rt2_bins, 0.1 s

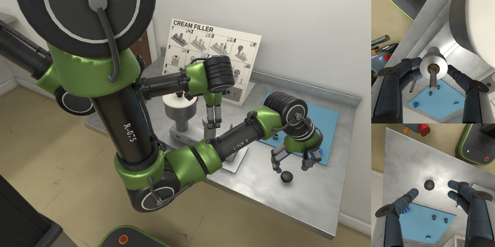R 399 -496 124, 0 0 -100, -41 91 0, 58, tips 0 -38 146, 12 37 146, -12 37 146. L 448 -218 159, -1 -1 -100, 83 56 -1, 45, tips 0 33 145, 12 -30 146, -12 -28 146. Base. Camera -115 -448 754, 61 35 -71, 47 -88 -4

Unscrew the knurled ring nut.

0 128 128 128 128 128 128 137 128 128 128 128 128 128 128 128 128 128 128 128 127 129 90 156 128 129 128 128 126 128 128 127 128 128 128 128
